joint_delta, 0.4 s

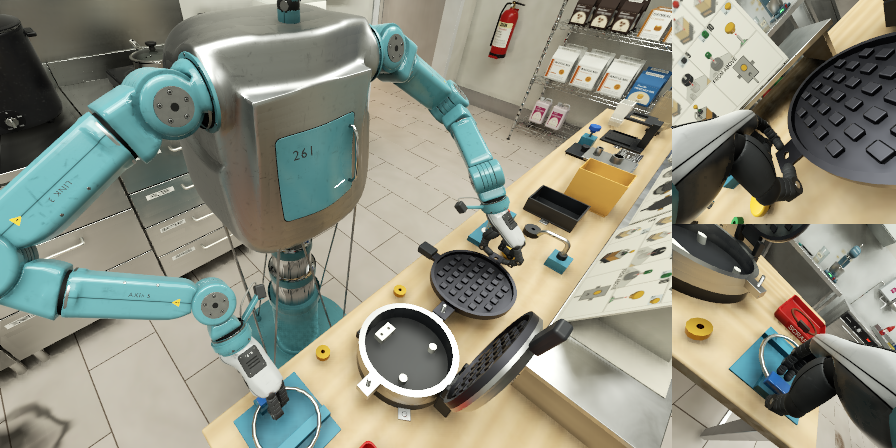R joints 17 71 -65 127 0 -55 83, 324 -294 836, 0 0 -100, 100 -1 0, 33, tips 15 23 125, 21 71 125, 4 71 126. L joints 19 59 -42 109 24 -52 50, 448 323 858, 2 0 -100, -100 1 -2, 14, tips 17 -27 106, 17 -67 108, 6 -45 63. Torso joints 381. Base. Camera 578 -393 1495, -53 52 -67, 68 73 4

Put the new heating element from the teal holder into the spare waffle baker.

R498498500497497501501486t500510500i500492500m500491500 L501501501501503497500486t502486493i502512495m500500500
